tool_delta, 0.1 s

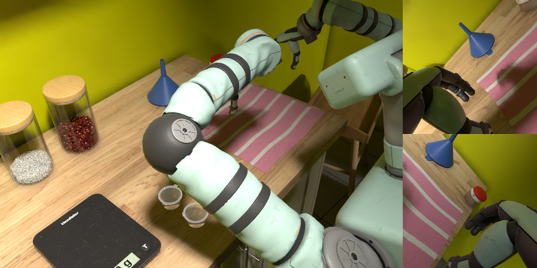R 210 547 964, 1 100 0, -77 1 64, 45, tips 13 11 105, 18 69 105, 3 69 105. L 27 539 750, 0 100 0, 77 0 -63, 45, tips 13 -11 105, 18 -69 105, 4 -69 105. Camera 666, -3 64 77, 100 4 0

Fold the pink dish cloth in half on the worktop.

R507509527499500498493t500504500i500495500m500496500 L503499535500500499493t500496500i500505500m500504500
